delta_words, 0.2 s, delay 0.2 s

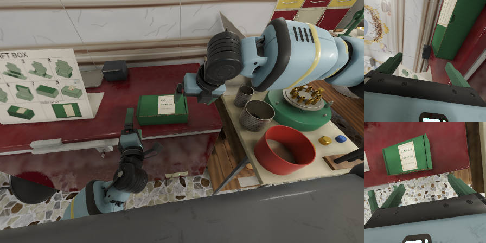R 37 331 351, -23 91 35, 97 19 15, 110. L -179 411 314, -17 5 98, 0 100 -5, 110. Base. Head -8 52. Camera 520, 0 79 61, 100 0 0

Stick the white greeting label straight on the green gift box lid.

R right 0 tipaway 0 L left 17 up 8 near 7
